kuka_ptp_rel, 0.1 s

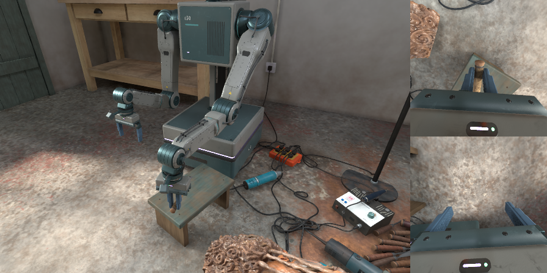R joints 6 0 109 0 -115 0, 469 -240 292, 0 0 -100, 0 -100 0, 110. L joints 38 -6 53 -5 -89 16, 706 177 242, 3 0 -100, 22 -97 0, 17. Torso joints 271. Camera 1216 580 895, -76 -41 -50, -47 88 -1

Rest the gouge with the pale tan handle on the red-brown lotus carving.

L: PTP_REL {A1 0.00, A2 0.87, A3 0.36, A4 0.67, A5 -0.65, A6 3.64}
L: GRIP(0.1)
